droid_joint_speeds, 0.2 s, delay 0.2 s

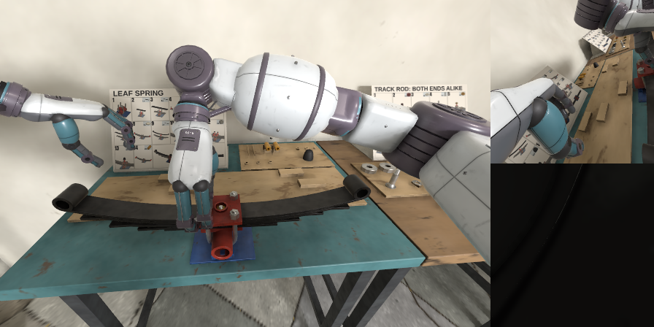R joints 129 22 -78 103 132 -100 -84, 541 55 121, 0 0 -100, -99 13 0, 24, tips 22 35 154, 34 80 154, 9 80 155. L joints -23 105 70 110 116 -46 -20, 718 298 169, 17 -20 -97, -63 73 -26, 57, tips 21 -19 153, 30 -97 155, 6 -96 155. Torso joints 267. Base. Head -4 31. Camera 271 -6 389, 85 -6 -52, -7 -100 0

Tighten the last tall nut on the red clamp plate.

[0.00, 0.00, 0.00, 0.00, 0.00, 0.00, 0.00, 0.88, 0.000, 0.015, 0.000, 0.000, -0.012, 0.005, 0.000, -0.015, 0.000, 0.00, 0.00, 0.00, 0.00, 0.00, 0.00, 0.00, 0.52, 0.000, 0.000, 0.000, 0.000, 0.000, 0.000, 0.000, 0.000, 0.000, 0.000, 0.000, 0.000, 0.00, 0.00, 0.00]
